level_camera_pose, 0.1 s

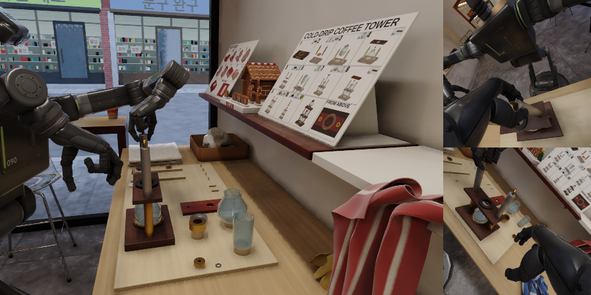R -274 248 592, 0 100 1, 83 0 57, 63, tips 15 8 125, 24 85 126, 6 86 126, -10 40 66, -22 39 59. L -243 230 909, 0 100 0, 87 0 49, 14, tips 24 -30 124, 25 -62 126, 5 -57 125, -10 -42 56, -22 -41 51. Base. Camera 1281, 1 27 96, 100 -2 0
R432562398500600501583500557063t500500500i500500500m500500500r500500500l500500500 L439557477500600500587500549014t500500500i500500500m500500500r500500500l500500500 B500500500

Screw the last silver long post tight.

R431562398500600501583500557063t500499500l500500499 L439557478500600500587500549000t487475490i497516494m501508496r500499499
